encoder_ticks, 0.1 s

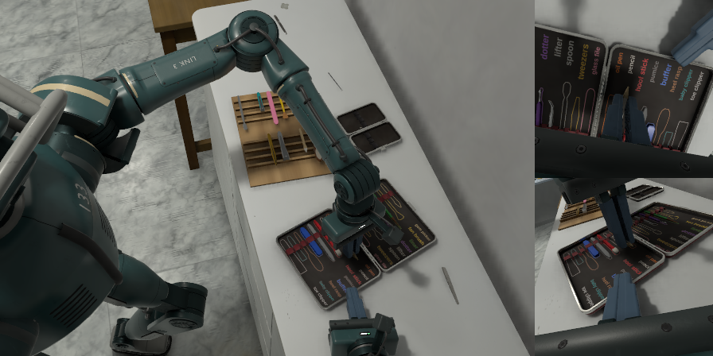R joints 63 7 -70 47 -52 64 -88, 536 100 818, -19 90 -39, 98 21 1, 0. L joints 99 40 -114 90 98 -62 -2, 526 192 822, 11 -13 -99, -76 -65 0, 6. Torso joints 310. Base. Camera 422 -244 1747, -8 52 -85, 99 16 1
2760,2133,1250,2582,1452,2778,1048,0,3179,2507,746,3077,3161,1341,2024,6,310,0,0,2048

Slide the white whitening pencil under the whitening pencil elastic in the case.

2759,2130,1245,2577,1447,2779,1048,0,3176,2512,743,3084,3154,1346,2039,0,310,0,0,2048
